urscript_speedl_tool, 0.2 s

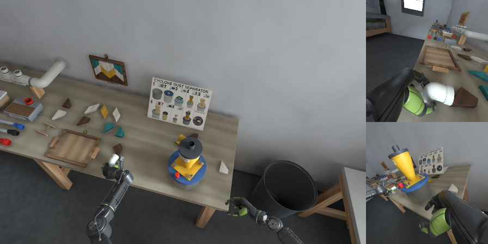R 319 1149 334, -85 53 -4, -5 -1 100, 17, tips 15 24 124, 15 70 125, 6 44 74, -10 41 66, -22 40 59. L -345 1284 617, -10 70 71, 99 0 15, 39, tips 15 -17 125, 23 -69 126, 6 -73 126, -10 -40 66, -21 -39 60. Base. Camera 1314, 6 80 60, 100 -7 0

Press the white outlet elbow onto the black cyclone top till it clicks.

speedl(in_tool([0.000, 0.000, 0.000, 0.00, 0.00, 0.00]), a=5) # right
rq_move(209) # right
set_thumb([0.000, 0.000, 0.000]) # right
set_index([0.000, 0.000, 0.000]) # right
set_middle([0.000, 0.000, 0.000]) # right
set_ring([0.000, 0.000, 0.000]) # right
set_little([0.000, 0.000, 0.000]) # right
speedl(in_tool([0.000, 0.000, 0.000, 0.00, 0.00, 0.00]), a=5) # left
rq_move(177) # left
set_thumb([0.000, -0.048, -0.009]) # left
set_index([0.001, 0.002, -0.004]) # left
set_middle([0.000, 0.033, -0.009]) # left
set_ring([0.000, 0.000, 0.000]) # left
set_little([0.000, 0.000, 0.000]) # left
set_base([0.000, 0.000, 0.00])
